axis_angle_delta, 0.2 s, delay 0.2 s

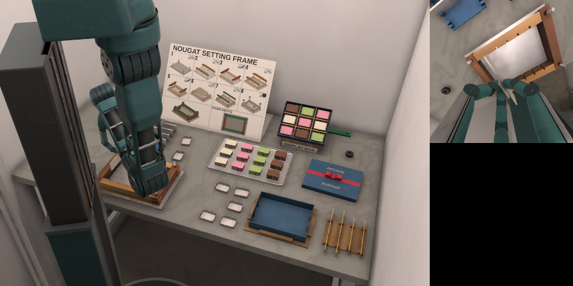R -9 264 129, 3 -6 -100, -1 -100 6, 1, tips 0 -8 152, 10 6 153, -7 4 152. Base. Camera 119 -835 1012, 13 77 -63, 99 -17 0

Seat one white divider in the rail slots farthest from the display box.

position: -1.1 0.2 -3.4; rotation: 0.26 0.96 -0.07 0.3; gripper: 0.0; thumb: 0.0 0.6 -0.3; index: -1.1 -0.6 -0.6; middle: 0.7 -0.5 -0.5
